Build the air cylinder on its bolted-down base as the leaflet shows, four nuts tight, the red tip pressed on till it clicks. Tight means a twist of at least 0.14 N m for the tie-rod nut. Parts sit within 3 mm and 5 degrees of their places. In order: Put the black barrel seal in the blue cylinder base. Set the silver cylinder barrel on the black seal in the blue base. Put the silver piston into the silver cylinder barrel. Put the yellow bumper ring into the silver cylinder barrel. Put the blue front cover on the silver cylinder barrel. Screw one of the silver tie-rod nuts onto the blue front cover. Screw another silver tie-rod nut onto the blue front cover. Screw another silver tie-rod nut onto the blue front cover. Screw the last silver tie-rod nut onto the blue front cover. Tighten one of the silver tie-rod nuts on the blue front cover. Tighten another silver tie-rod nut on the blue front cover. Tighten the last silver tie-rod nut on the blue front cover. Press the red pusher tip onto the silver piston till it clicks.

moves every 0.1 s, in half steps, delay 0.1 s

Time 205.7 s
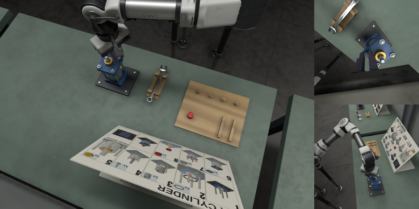C570 R458655349500600500423500436012e549597347

R500500500500508500500e499510496
R500500500500546500500
R500500500500586500500
R498500499500608500500
R498500499500612500500
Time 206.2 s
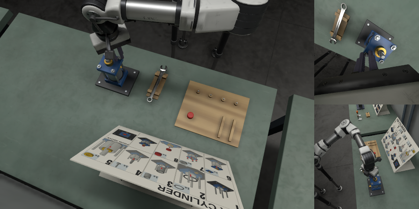C570 R458655349500600500404500471012e549600345

R498500499500612500500
R498500499500612500500
R498500499500614500500
R498500499500614500500e494534492
R498500499499612502500
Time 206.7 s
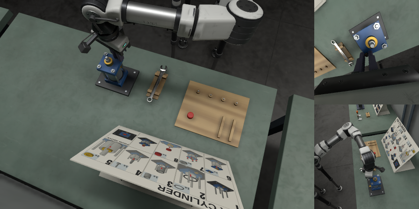C570 R459655349500600500432500573012e548609343

R498500499499612502500e499522496
R498500499500612500500e499490502
R496500499500614500500
R498500499500614500500
R498500499500612500500e499512498
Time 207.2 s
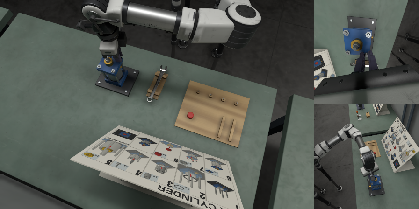C570 R459655349500600500525500597012e548612342

R498500501500612500500e501490502
R498500501500612500500
R498500501500614500500
R498500501500614500500e500498500
R498500501500614500500e501486502
